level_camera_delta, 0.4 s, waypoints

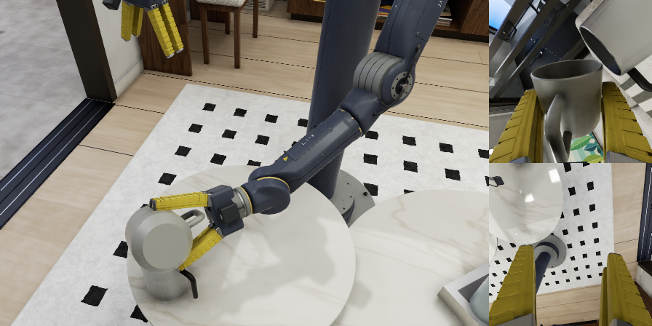R -213 420 846, 0 100 0, -81 0 58, 110. L -151 604 441, -87 0 -50, 30 80 -52, 98. Camera 1325, 0 68 73, 100 -1 0

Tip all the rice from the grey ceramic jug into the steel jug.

R500500500500500500501 L498500504494502497492
